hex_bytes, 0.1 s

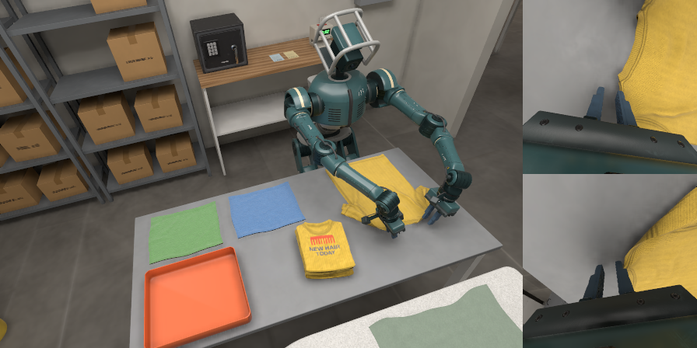R 415 987 691, 28 96 7, -29 1 96, 22. L 574 987 745, -26 96 -6, -30 -2 95, 22. Base. Camera 1818, -6 68 73, 100 9 0

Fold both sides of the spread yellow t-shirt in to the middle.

8037F67E38188067F9CDE7FB7EB7F882681780DCDB800800800
